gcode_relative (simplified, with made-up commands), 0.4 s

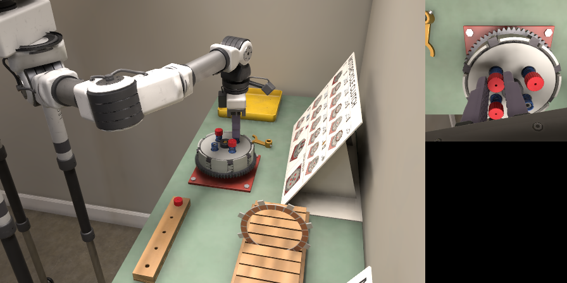R 697 132 118, 0 0 -100, 23 -97 0, 20. Base. Camera 895 -813 685, -23 82 -53, 97 25 -3

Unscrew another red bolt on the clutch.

G91 G1 X0.0 Y0.0 Z0.0 A0.0 B0.0 C51.1 S0.2
